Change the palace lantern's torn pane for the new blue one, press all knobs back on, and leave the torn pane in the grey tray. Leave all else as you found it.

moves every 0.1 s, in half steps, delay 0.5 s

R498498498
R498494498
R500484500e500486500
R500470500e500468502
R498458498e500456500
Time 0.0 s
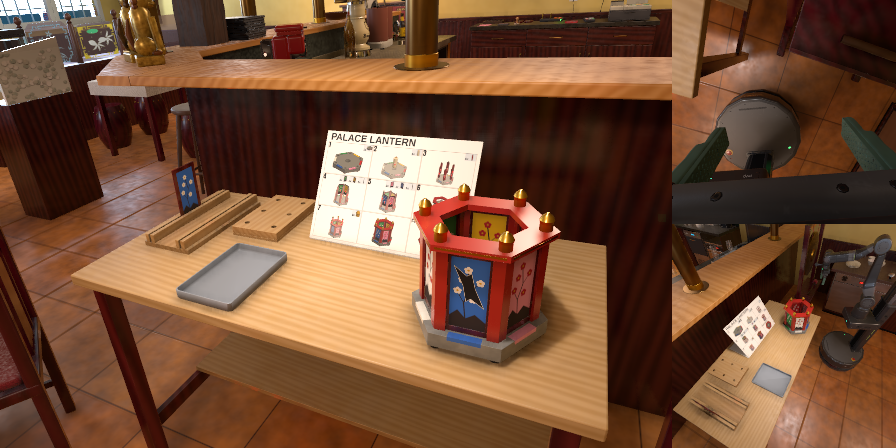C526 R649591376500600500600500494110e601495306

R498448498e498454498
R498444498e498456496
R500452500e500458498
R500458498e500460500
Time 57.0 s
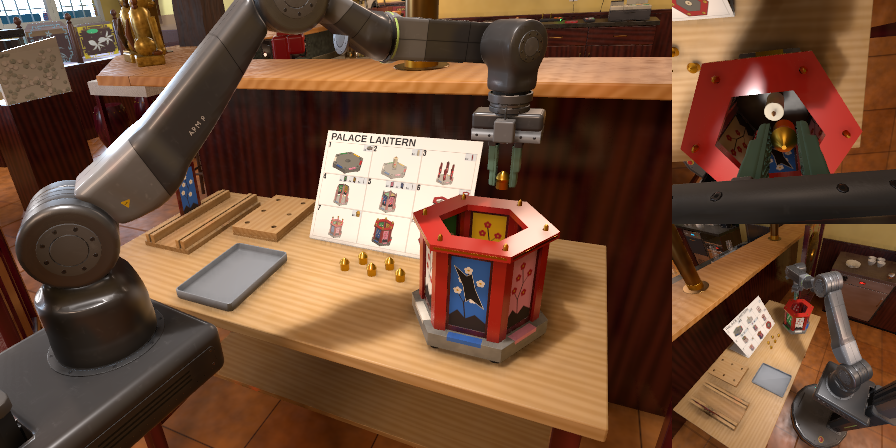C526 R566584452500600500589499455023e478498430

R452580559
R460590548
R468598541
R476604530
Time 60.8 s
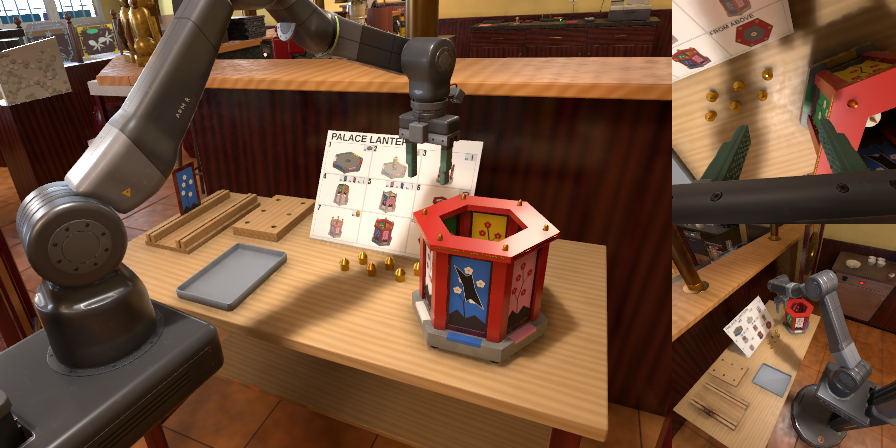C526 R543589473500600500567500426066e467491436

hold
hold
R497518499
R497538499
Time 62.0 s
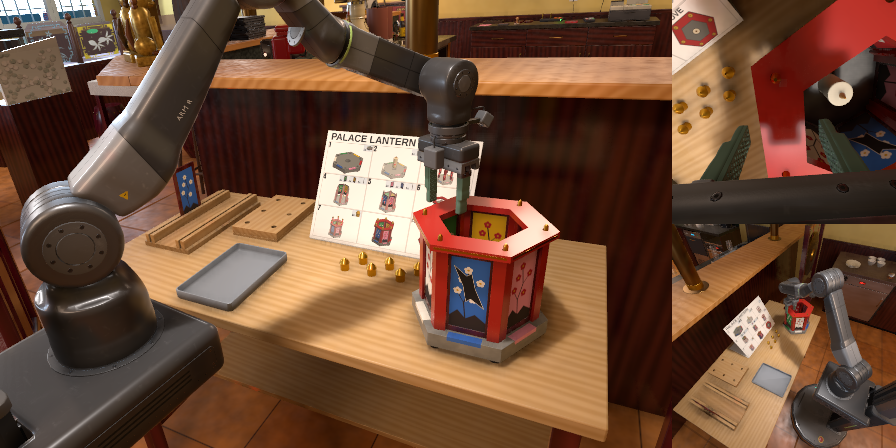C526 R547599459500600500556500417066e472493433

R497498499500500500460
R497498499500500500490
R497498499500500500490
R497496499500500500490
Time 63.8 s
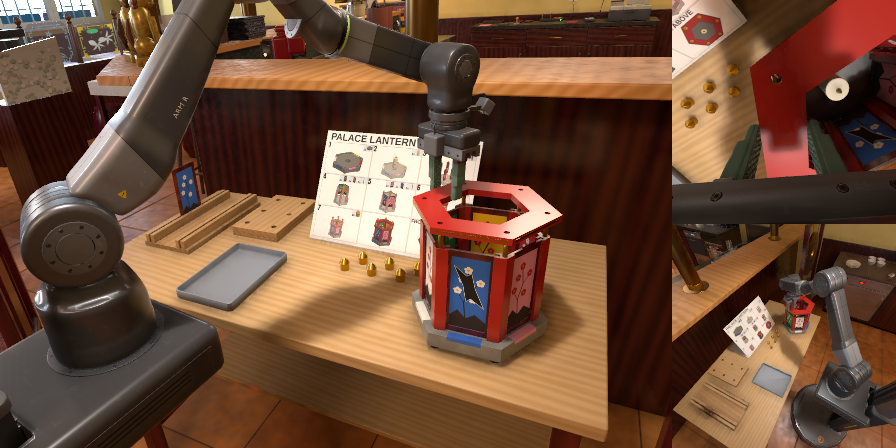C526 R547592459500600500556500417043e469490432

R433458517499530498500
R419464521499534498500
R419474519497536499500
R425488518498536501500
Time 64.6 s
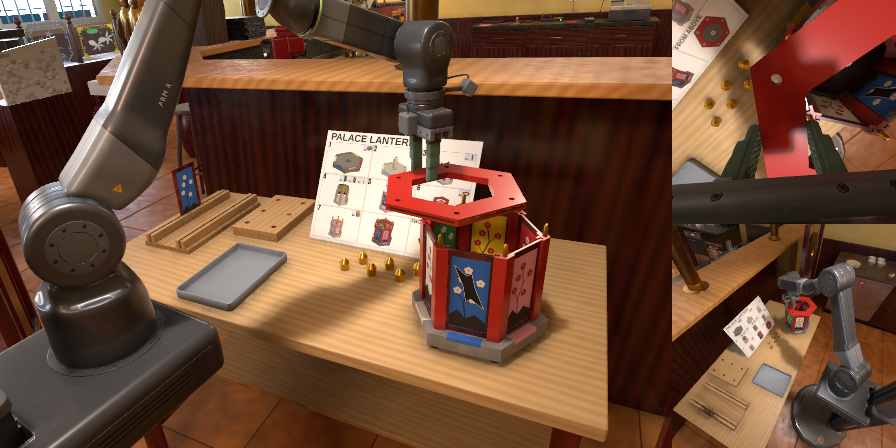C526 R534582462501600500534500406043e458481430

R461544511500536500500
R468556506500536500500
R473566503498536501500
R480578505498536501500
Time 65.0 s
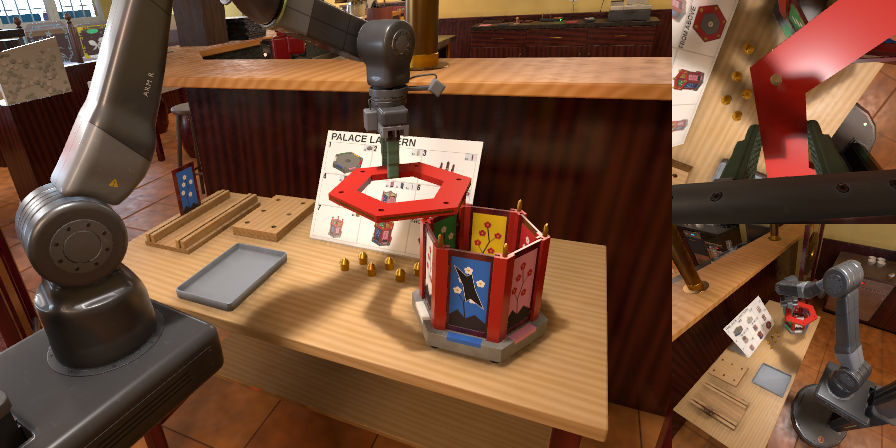C526 R518582467500600500503500400043e447476429

R486588504498534501500
R493596499498522501500
R497602497
R498606496
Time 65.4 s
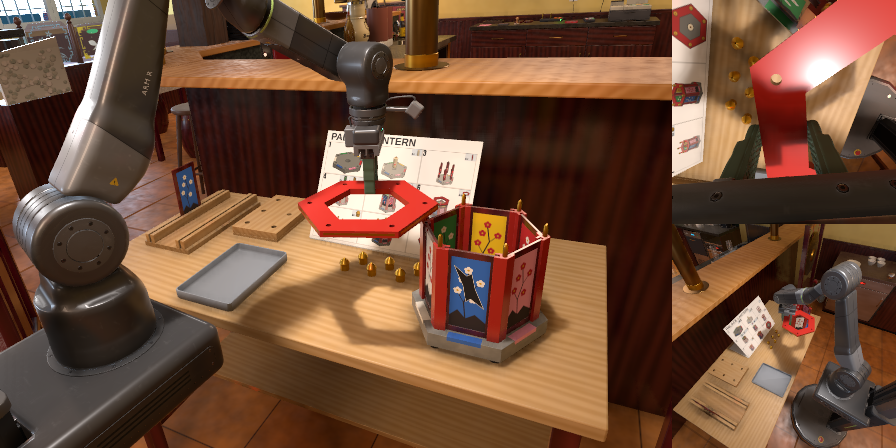C526 R511592469501600500479500402043e447476432

R498608496
R497606497
R495602498
R496586500
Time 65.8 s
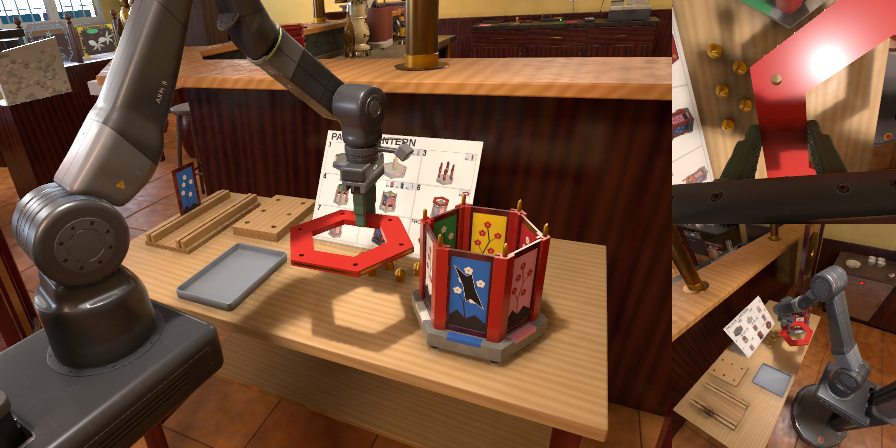C526 R509614470500600500456500410043e456487442

R497568499
R497544499
R499528498500502500523
R499512498
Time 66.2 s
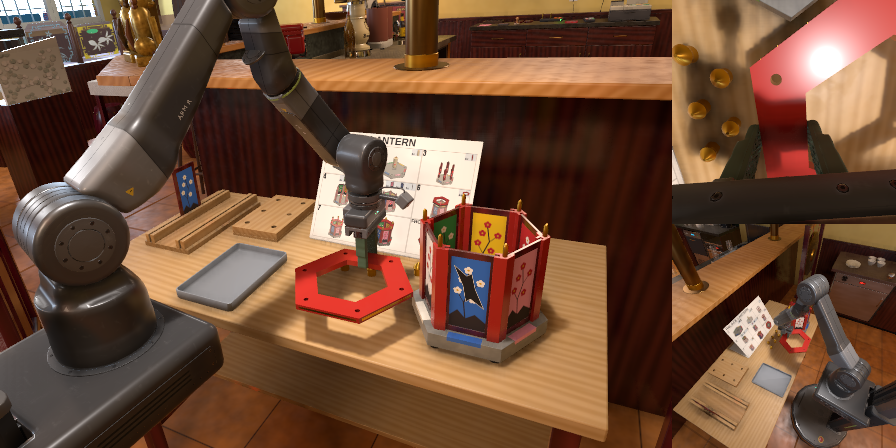C526 R509638470500600500457500410043e466501452

hold
hold
hold
hold
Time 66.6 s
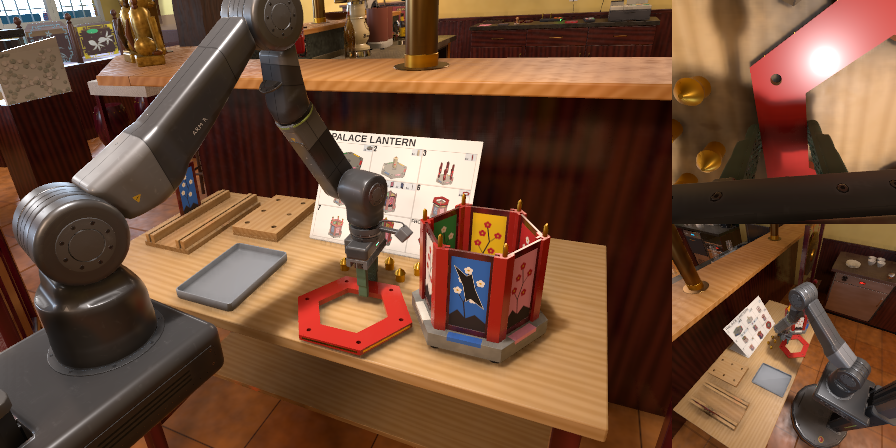C526 R508652470500600500457500410043e471510456

hold
hold
R497478499
R499452498500500500468
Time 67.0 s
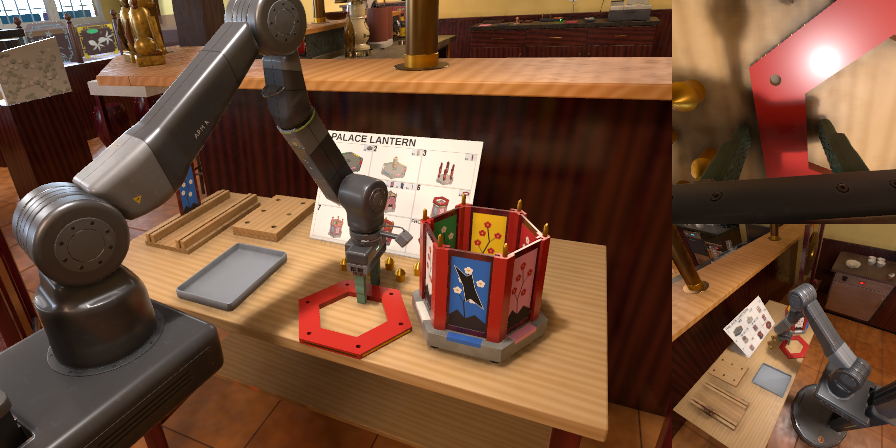C526 R509653470500600500456500410066e471510456

R499422498
R499404498
R500394496
R501394493
R506396489
R511396484
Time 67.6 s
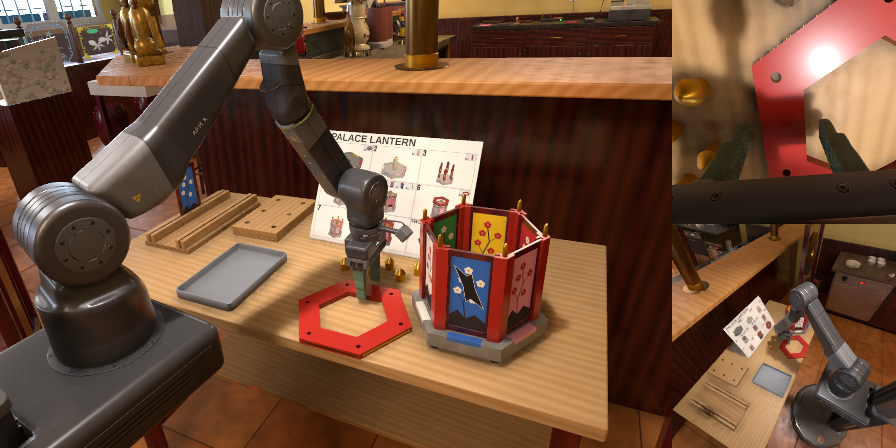C526 R509648470500600500456500410066e469506455

R517398475
R525402467
R535412456
R543422448
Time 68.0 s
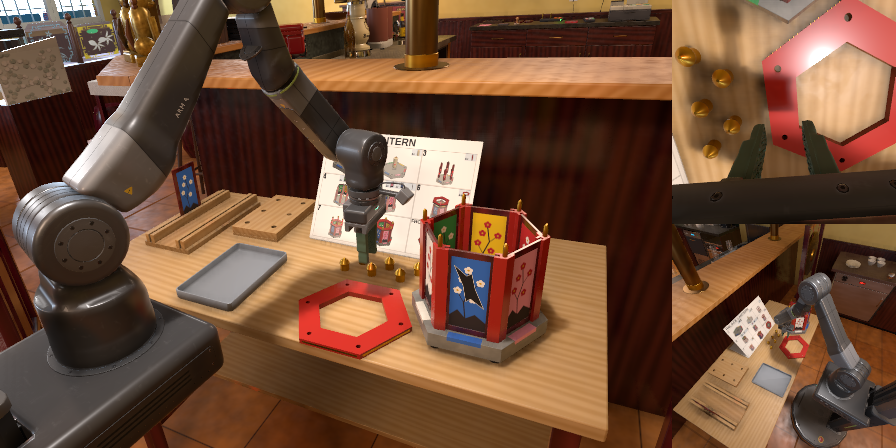C526 R509626469500600500456500410034e461492446

R553438437
R558454428
R562472422
R563488419
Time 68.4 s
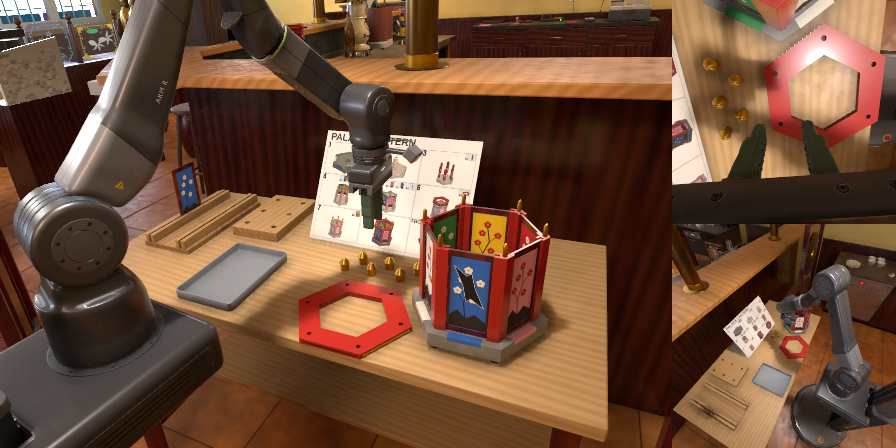C526 R513605464500600500456500410034e454481435

R564504419
R563514419
R562522422
R557526426
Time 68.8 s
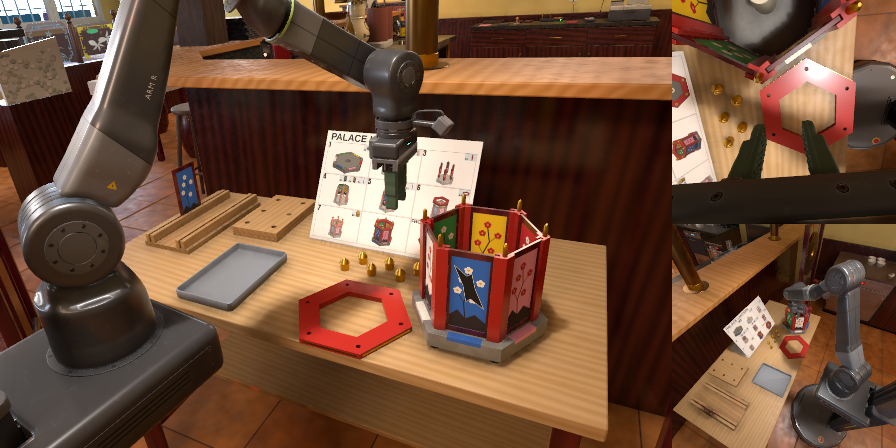C526 R524591451500600500456500410034e454477425

R546522442
R530516460
R513506481
R502500495
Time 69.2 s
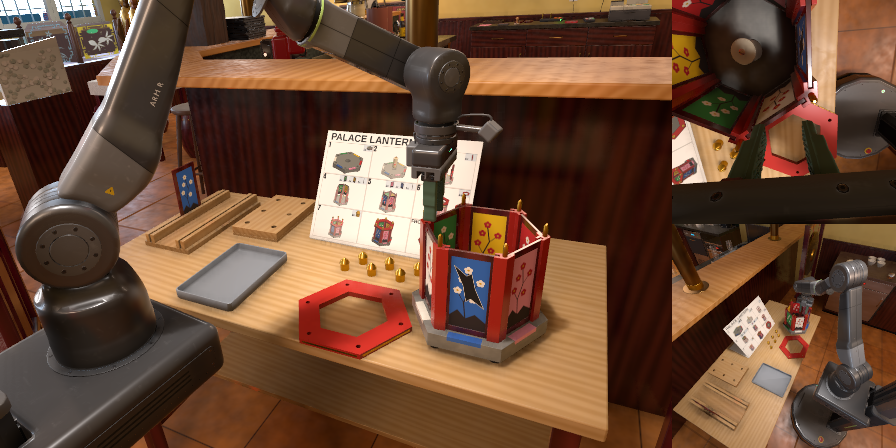C526 R540592431499600500456500410034e466482417

hold
hold
R497512499
R496526500
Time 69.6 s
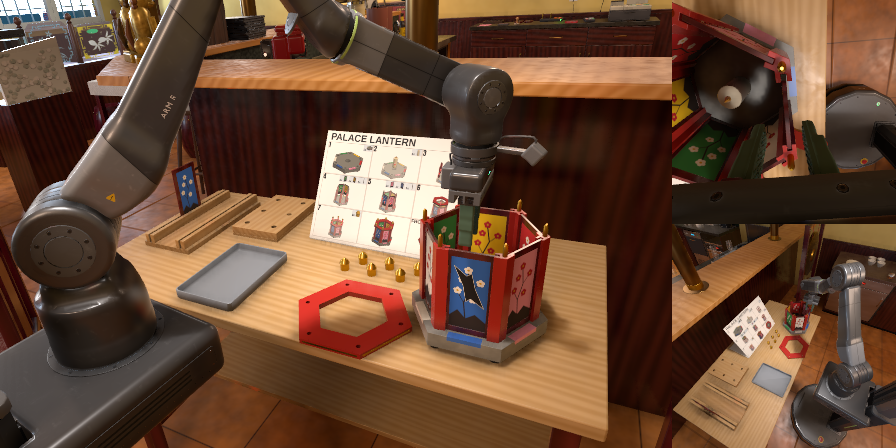C526 R549597420499600500456500410034e472486414

R496534500
R497534499
R497532499
R497526499
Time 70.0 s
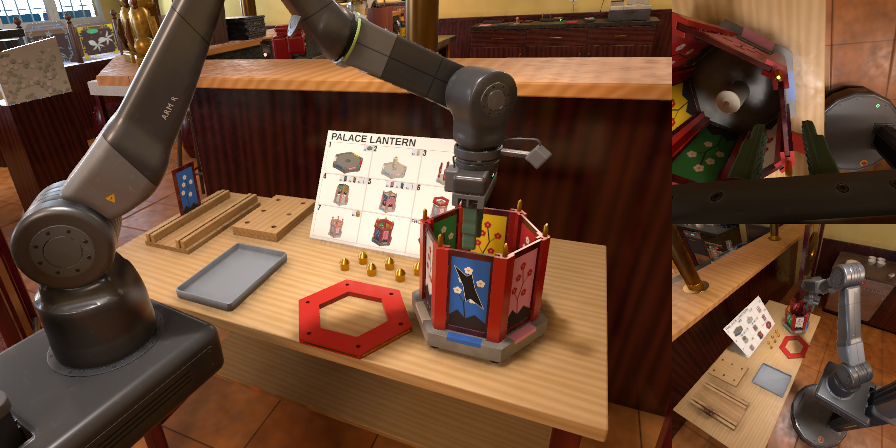C526 R549597420500600500456500410034e472486414

R497514499
hold
hold
R497498499500500500466
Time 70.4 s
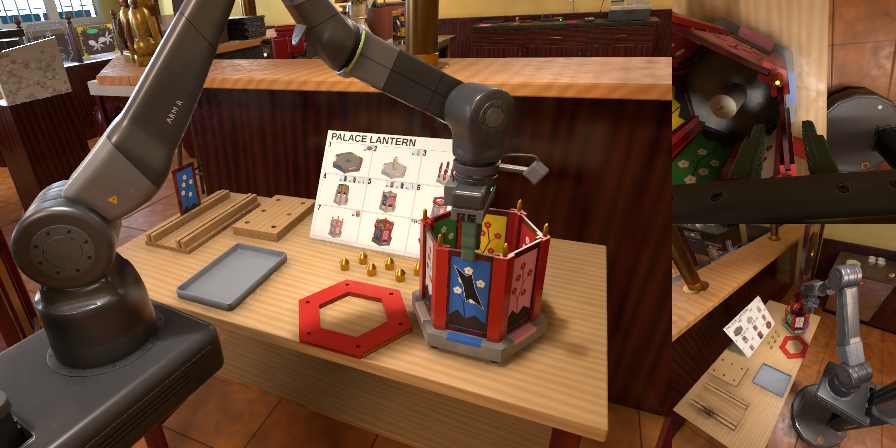C526 R549603420500600500456500410034e475489415

hold
hold
hold
hold
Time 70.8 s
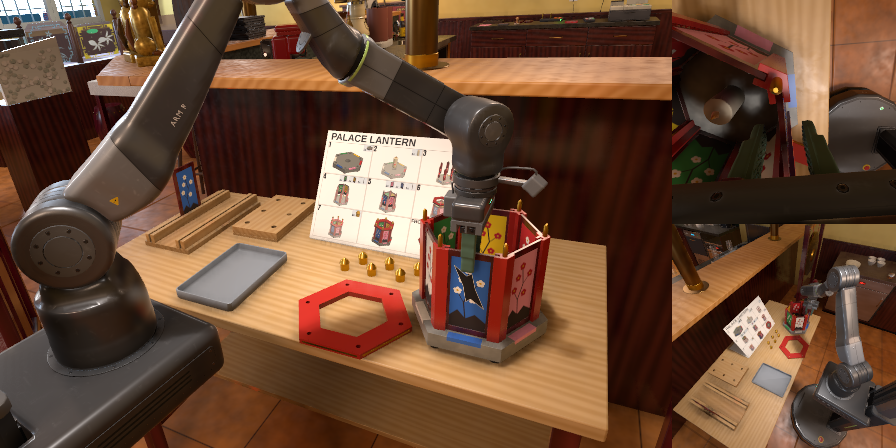C526 R549607420500600500456499410034e477491415

hold
hold
hold
R496484500
R497468499
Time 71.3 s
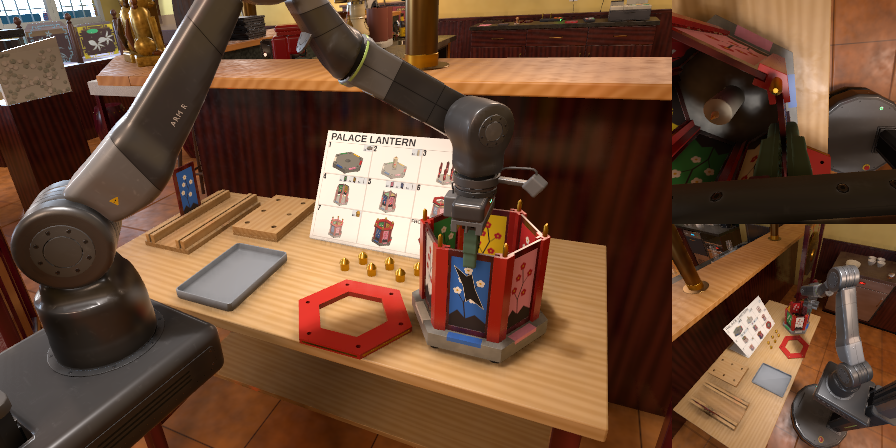C526 R549607420500600500456499410004e477491415

R498442501
R498420501
R496400500
R497390499
R498386501
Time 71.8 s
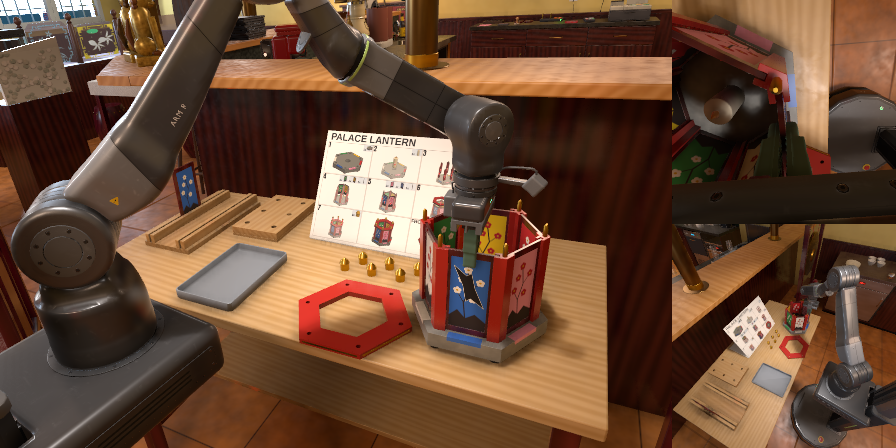C526 R549606420500600500456499410004e476490415

R498386501
R498388501
R496390500
R482400508
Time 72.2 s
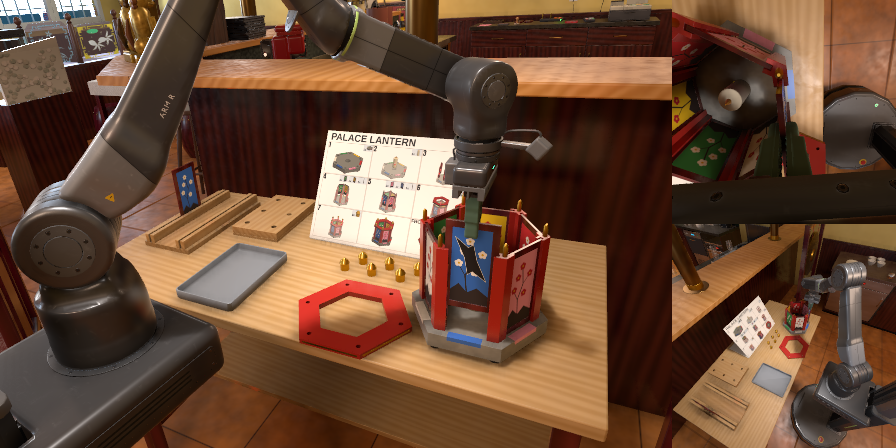C526 R549591420500600500456500410004e470484413

R462418519
R439460534
R422500546
R413530554
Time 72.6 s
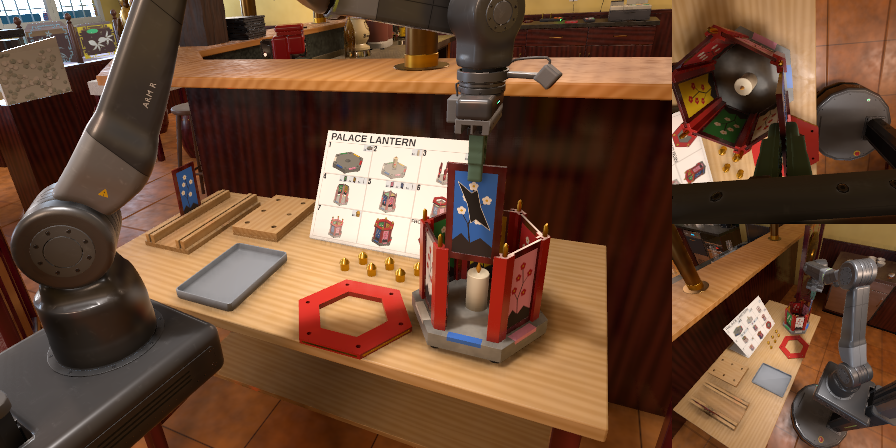C526 R549563420500600500456499410004e460477410

R411542555
R410546553
R411546551
R412546553
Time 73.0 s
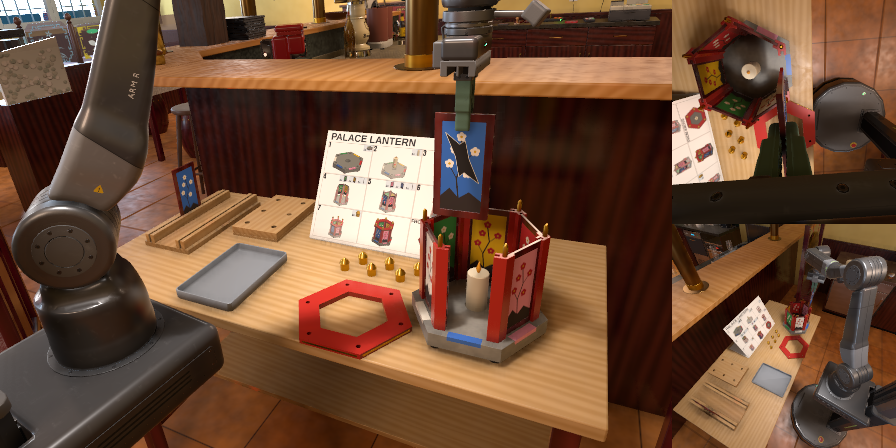C526 R542550424500600500456500410004e453473410

R412546553502498499500
R412546553
R412546553500500500500
R414548552495500504500
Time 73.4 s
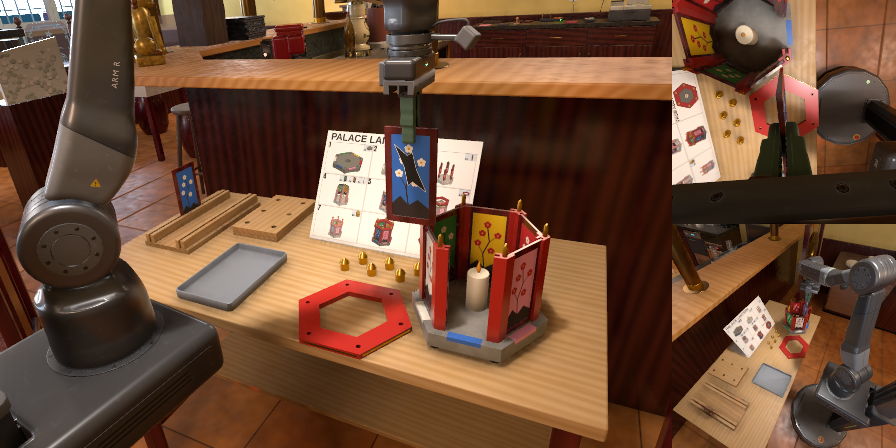C526 R522560438500600499456499410004e438467412

R411550551490500507500
R410548549486500508500
R410546549484500509500
R411546546484500509500
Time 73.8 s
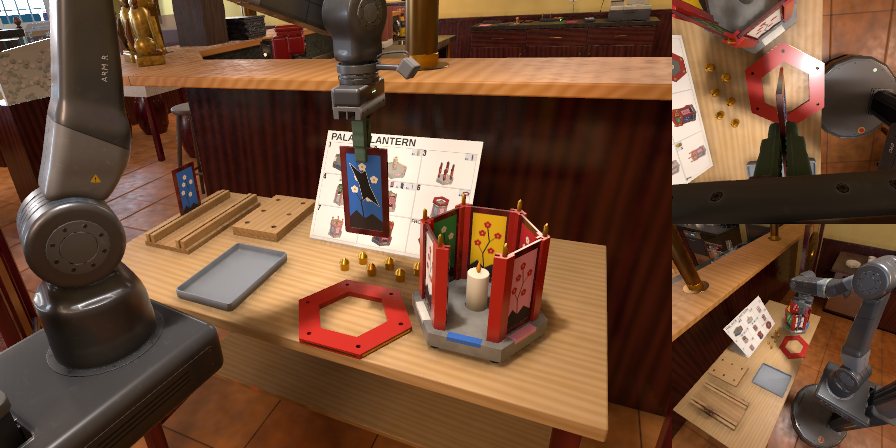C526 R505569448501600500457500410004e432465413

R413548545484500509500
R413548545484500509500
R411548546483500510500
R411548546483498510500
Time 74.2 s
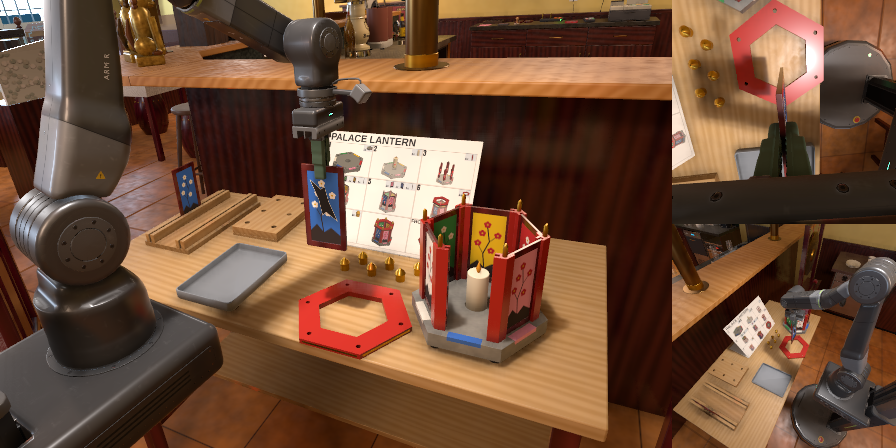C526 R486580459497600493457492410004e428466419

R414546547483498510500
R414544547484500509500
R414544547484500507500
R414544547484500507500
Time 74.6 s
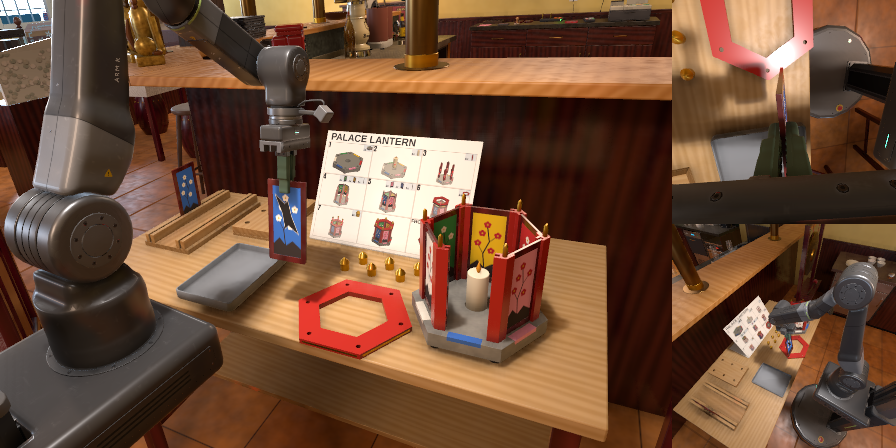C526 R468590469491598480458478412004e427469431

R419542545484500509500
R434534534486502508500
R453524523492502506500
R476510511497500503500
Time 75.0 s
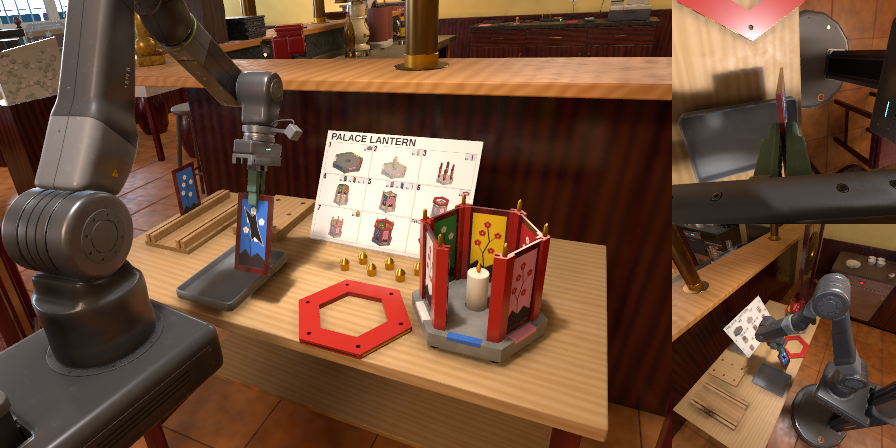C526 R449600479485593467460464416004e423476447

hold
R501498497
hold
hold
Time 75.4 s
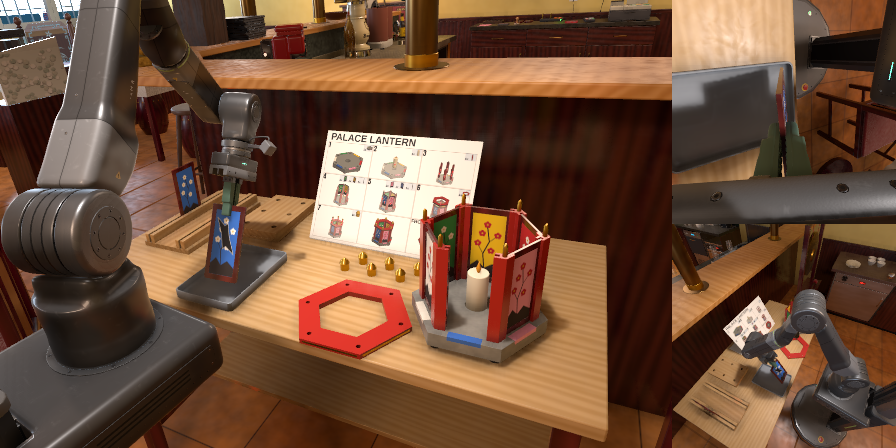C526 R431610490480587455463451421004e417487464

hold
R504498498
R505500498
R503500497
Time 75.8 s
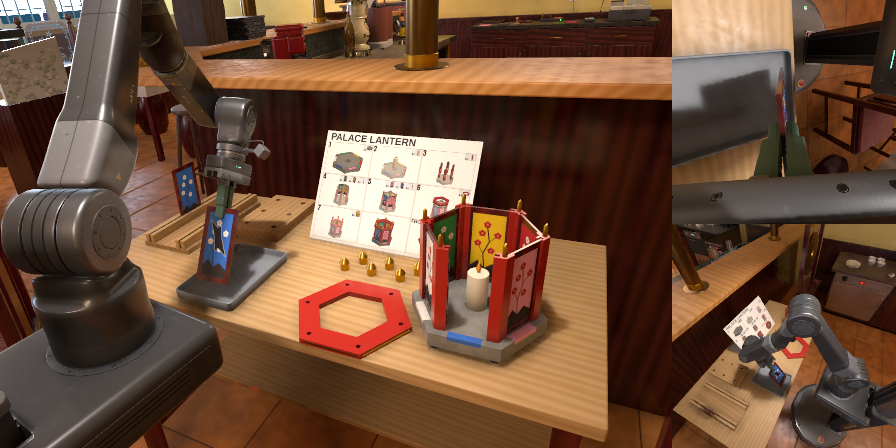C526 R429611491479587455463450422004e416488464

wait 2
R494510492
R488524488501500502500
R484532483
R486534482501502502500
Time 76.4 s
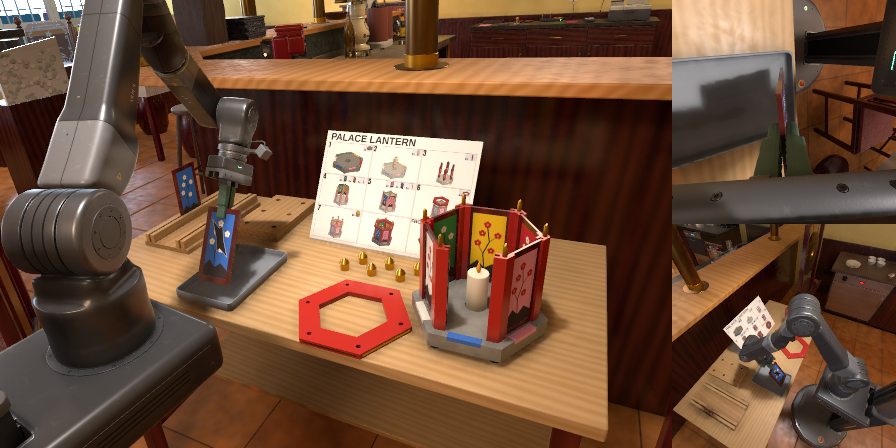C526 R429611490479587455463450422004e417488464

R488528483
R492520488501500502540
R498510495500500500540
R500502496500500500540
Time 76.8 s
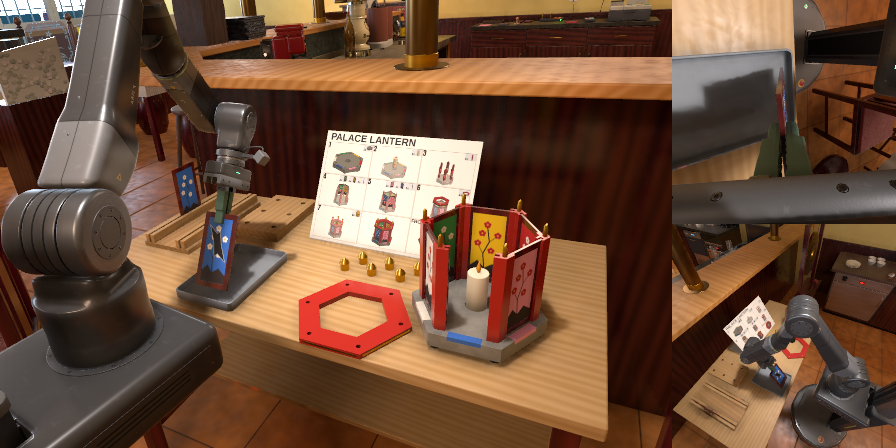C526 R427616489478587455464450421004e416489466

R501498497500500500540
R499498498500500500540
R499500498500500500524
hold
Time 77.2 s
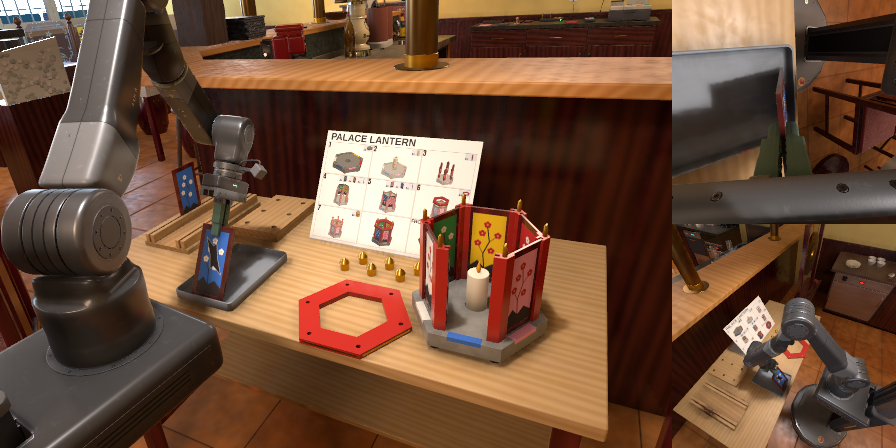C526 R426621486477586455463450422004e416491468

hold
R501498497
hold
R502500499
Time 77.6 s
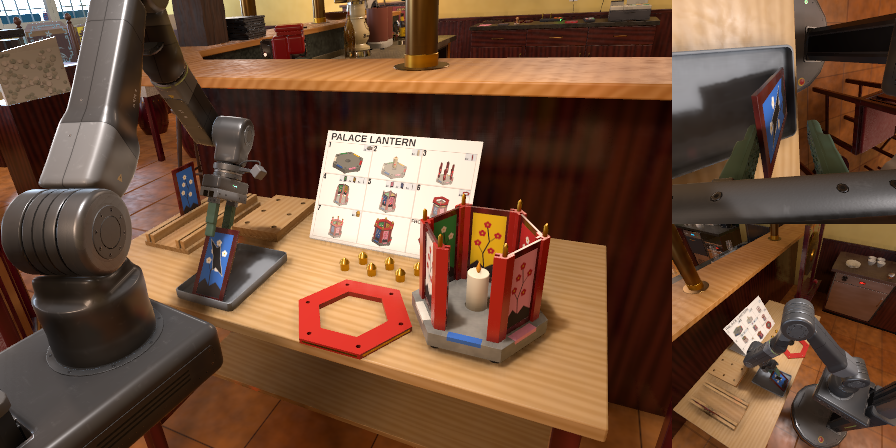C526 R425621487477586455463450422044e416491468

R505514506
R510532517
R514544527
R515550528
R514552527
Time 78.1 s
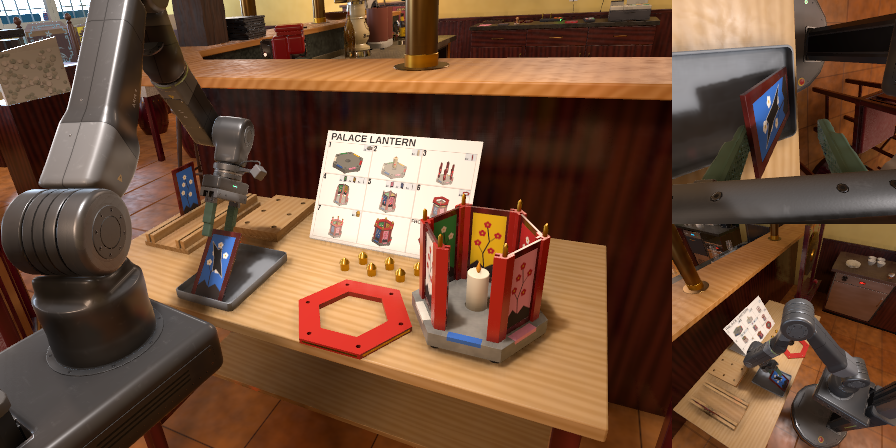C526 R426621486477586455463450422064e416491468

R512554523
R511552519
R507548516
R506540513
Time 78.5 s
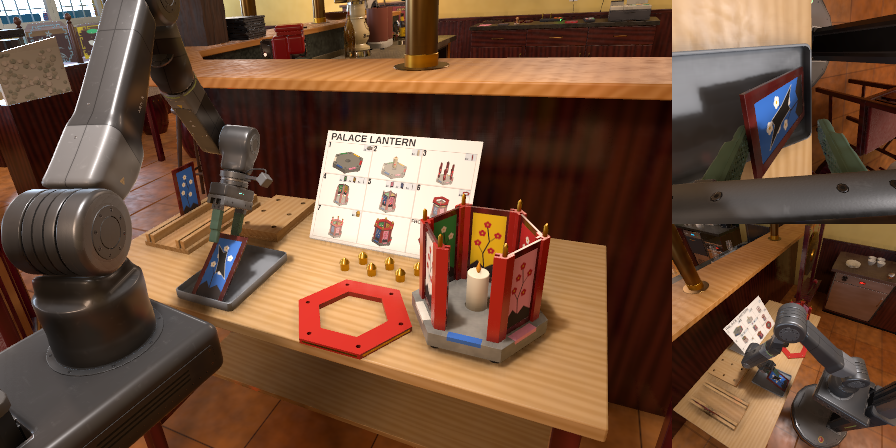C526 R428629492477586455463449422064e418499476

R507534510
R507520510
R508506512
R508498512
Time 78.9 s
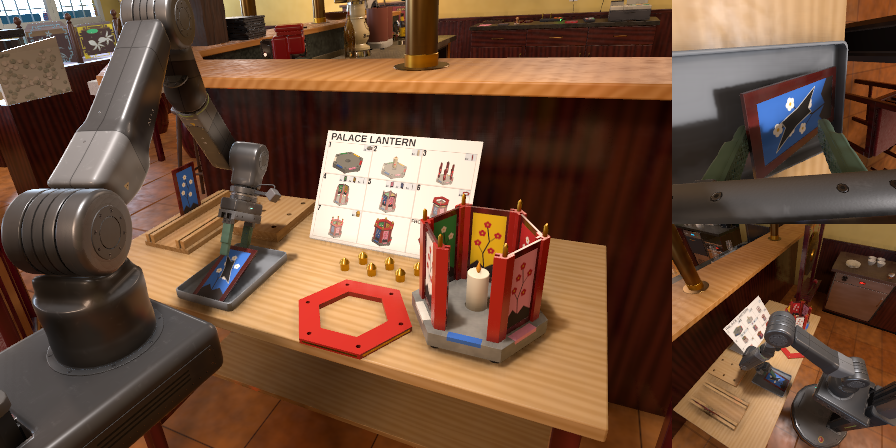C526 R431641497477586455463449422064e421510483

R508498512
hold
hold
hold
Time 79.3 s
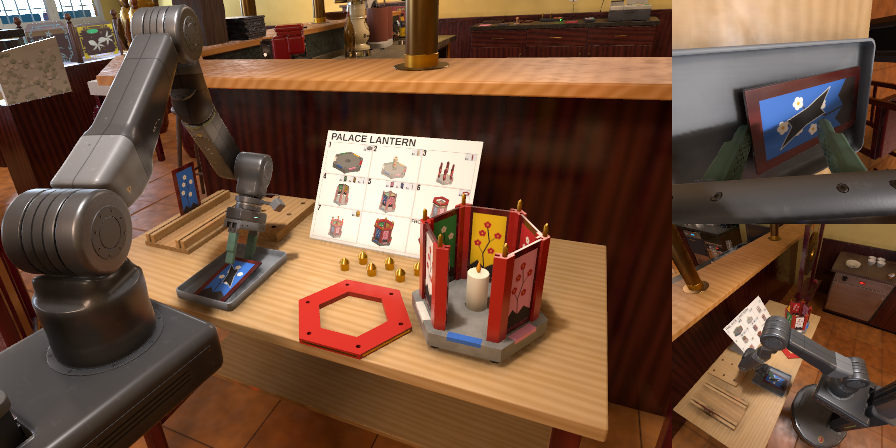C526 R432646499477586455463449422064e421514485

hold
R501476497
R500452500504496498470
R498438505511486495500
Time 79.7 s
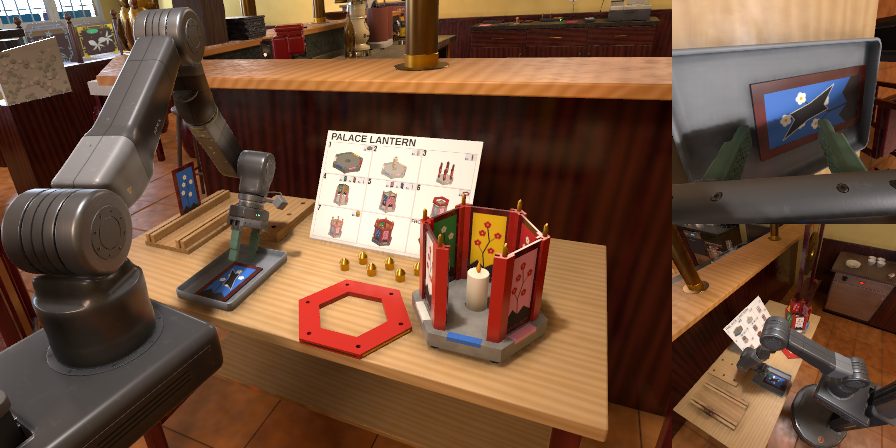C526 R433646501477586455463450422064e422515486

R493440514516474493500
R484448529519470494500
R477458546520468495500
R470466555522468495500
R463472560522468495500
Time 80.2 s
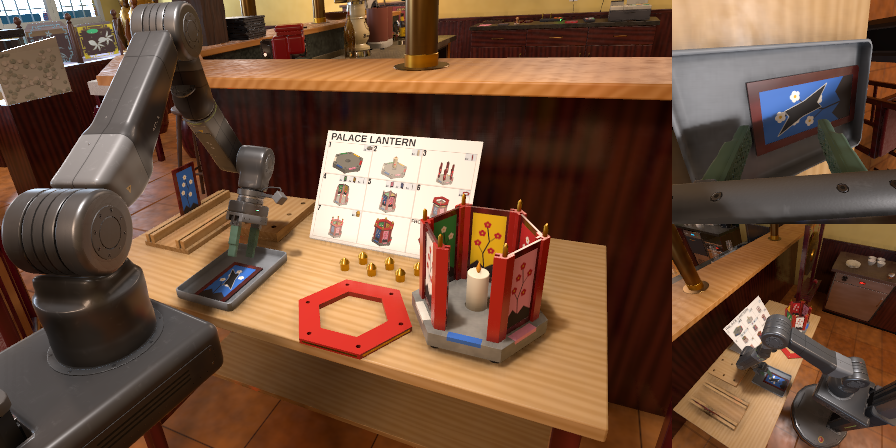C526 R433639502479587456465451420064e420508482

R462472561523468496500
R462472563522468499500
R461470564522468501500
R459472564523470503500
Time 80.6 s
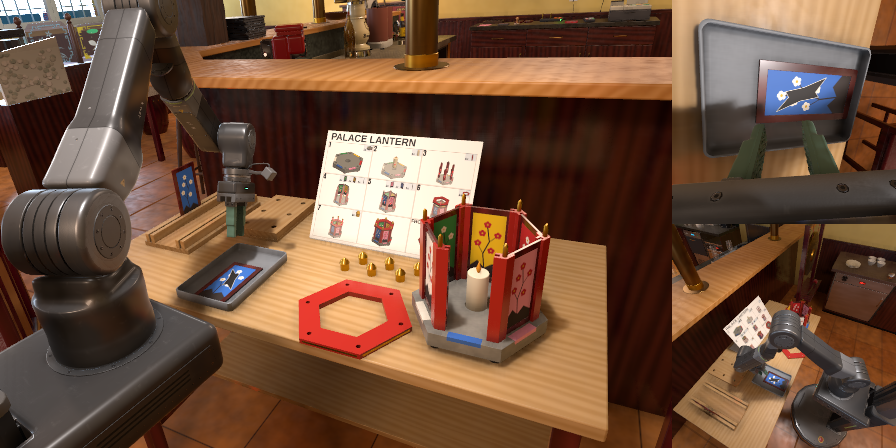C526 R430630508491593464480463409034e414501477

R458472563523470503500
R459472564521468504500
R457468565517466503500
R453466567511464504500
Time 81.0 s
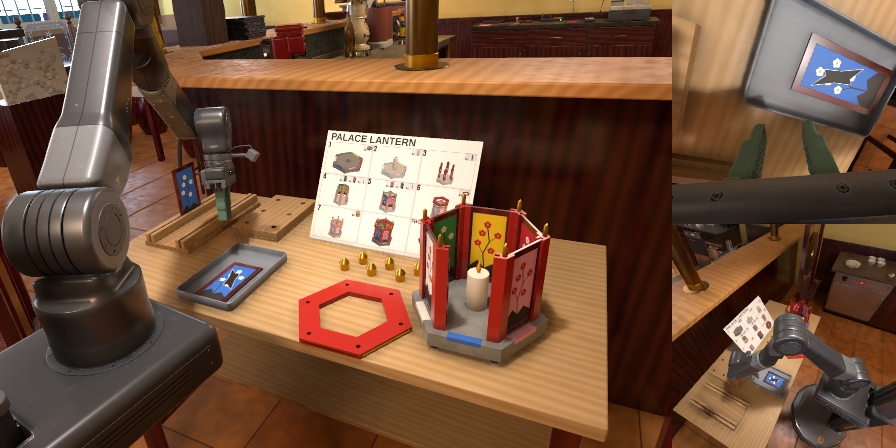C526 R421623523501598481505481402034e404496474

R450466569505462502500
R449466571501462502500
R449466573500462500500
R451464572500462500500
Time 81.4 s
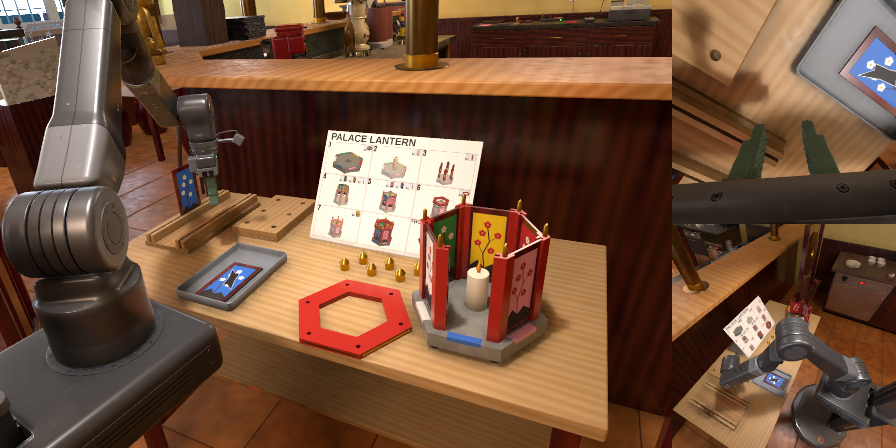C526 R411617538501600497528496404034e399495473

R450464570500462500500
R449464571501462502500
R449464573503462501500
R454464569502464499500
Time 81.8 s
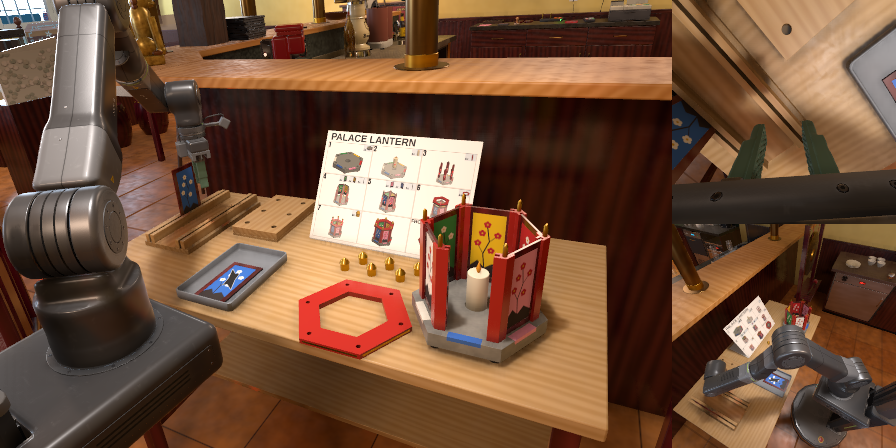C526 R401610553500600499554500416034e394501477

R462472552500470500500
R474480536501480502500
R488488516501490502500
hold
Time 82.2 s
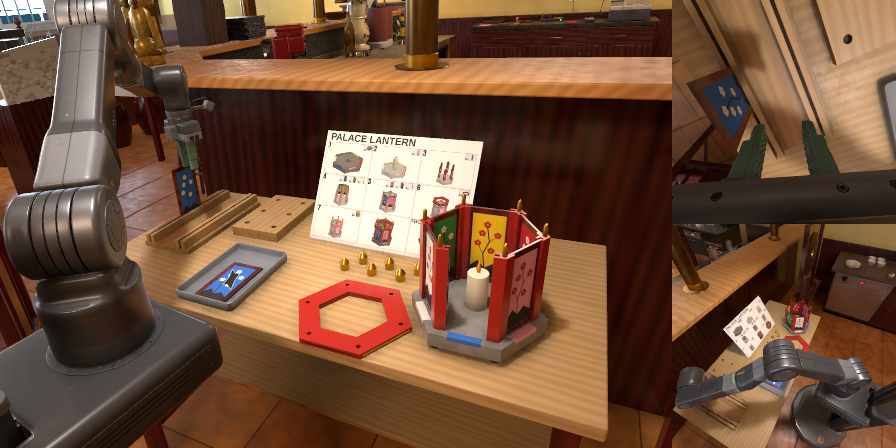C526 R391604567500600499573499432034e389509482

hold
hold
R496520500502496499500
R493542499502492499500
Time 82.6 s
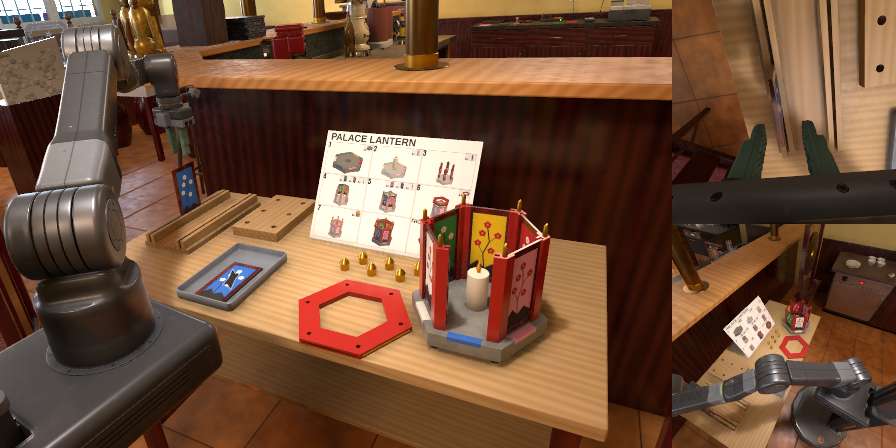C526 R382598580500600500587500451034e385522489

R493554499500494500500
R497552497
R497550497
R498540496
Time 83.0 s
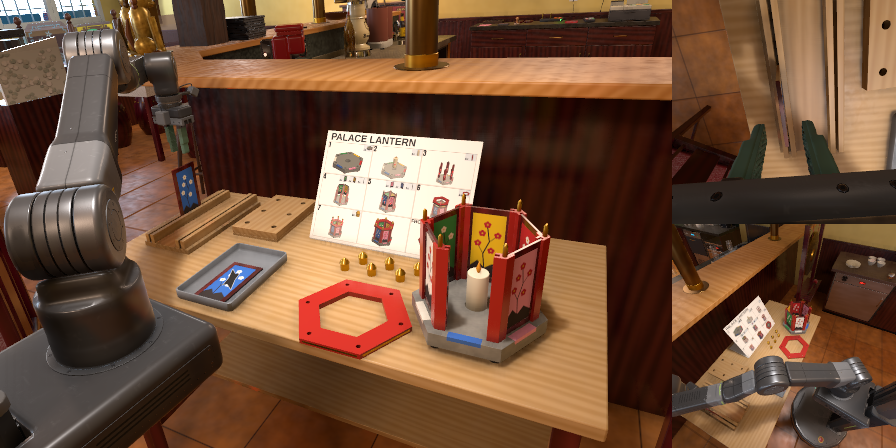C526 R382598581500600500587500451034e385522489

R498522496
hold
hold
R501496497500500500466
